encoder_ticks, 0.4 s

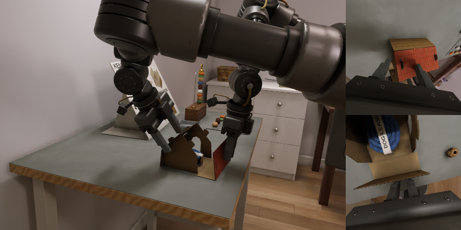R joints 116 -13 -112 114 -58 7 29, 372 53 42, 11 1 -99, 13 -99 0, 19. L joints 106 32 -112 95 -55 41 160, 504 148 86, -30 -47 -83, 8 -88 47, 65. Torso joints 617. Camera 112 774 346, 51 -82 -25, -84 -54 4
3363,1895,777,3346,1388,2124,2374,19,3248,2416,775,3124,1419,2511,3874,65,617

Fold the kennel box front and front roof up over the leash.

3319,1894,757,3314,1400,2146,2343,19,3248,2413,772,3126,1417,2506,3875,65,617
